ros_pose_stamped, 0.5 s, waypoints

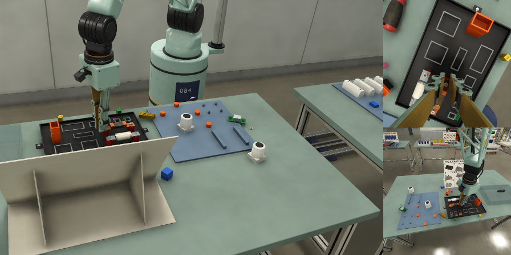R 558 -508 856, 0 0 -100, -96 -28 0, 13. Base. Camera 1671 -719 1617, -74 37 -56, 38 92 10
pose: {position: {x: 0.5581, y: -0.5076, z: 0.8565}, orientation: {x: 0.801, y: -0.599, z: 0.001, w: 0.000}}
gripper: {position: 0.0133}
base: {forward: 0.0000, left: 0.0000, turn_left: 0.000}

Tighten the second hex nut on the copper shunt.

pose: {position: {x: 0.5668, y: -0.5017, z: 0.8560}, orientation: {x: 0.962, y: -0.274, z: -0.002, w: 0.000}}
gripper: {position: 0.0000}
